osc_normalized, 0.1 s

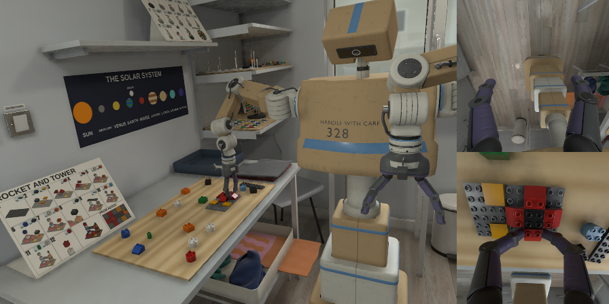R 16 -529 40, 0 0 -100, -100 -2 0, 25, tips 0 -21 146, 0 21 146. L 391 120 234, 0 0 -100, 0 -100 0, 126, tips 0 75 146, 0 -74 147. Base. Camera 1113 109 591, -83 -48 -27, -47 87 -10

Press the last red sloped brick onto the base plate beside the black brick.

[0.003, 0.003, -0.011, 0.000, 0.000, 0.000, 0.83, 0.000, 0.000, 0.000, 0.000, 0.000, 0.000, 0.001, 0.002, -0.001, 0.000, 0.000, 0.000, -1.00, 0.000, 0.000, 0.000, 0.000, 0.000, 0.000, 0.000, 0.000, 0.000]
